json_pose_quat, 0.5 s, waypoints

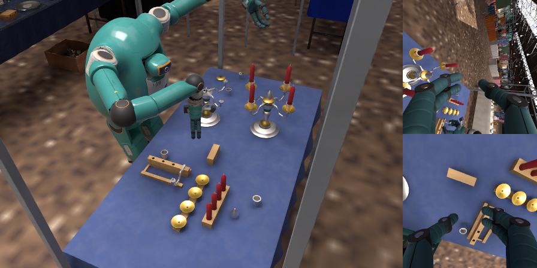R 408 -197 943, 0 -2 -100, 43 -90 2, 42, tips 0 -30 145, 12 29 146, -12 29 147. L 558 233 1276, 75 -52 -42, 19 -43 88, 30, tips 0 24 145, 12 -23 147, -12 -23 146. Base. Camera 872 -1184 1883, -31 69 -66, 92 39 -2
{"right": {"position": [0.408, -0.197, 0.943], "rotation": [0.013, 0.975, 0.223, -0.001], "gripper": 0.042, "thumb": [0.000, -0.030, 0.145], "index": [0.012, 0.029, 0.146], "middle": [-0.012, 0.029, 0.147]}, "left": {"position": [0.558, 0.233, 1.276], "rotation": [0.444, 0.788, 0.297, 0.307], "gripper": 0.030, "thumb": [0.000, 0.024, 0.145], "index": [0.012, -0.023, 0.147], "middle": [-0.012, -0.023, 0.146]}, "base": [0.000, 0.000, 0.000]}

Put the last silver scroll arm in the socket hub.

{"right": {"position": [0.391, -0.387, 0.889], "rotation": [-0.001, 1.000, 0.000, 0.003], "gripper": 0.041, "middle": [-0.012, 0.029, 0.146]}, "left": {"position": [0.558, 0.234, 1.276], "rotation": [0.443, 0.788, 0.297, 0.307], "index": [0.012, -0.023, 0.146]}}
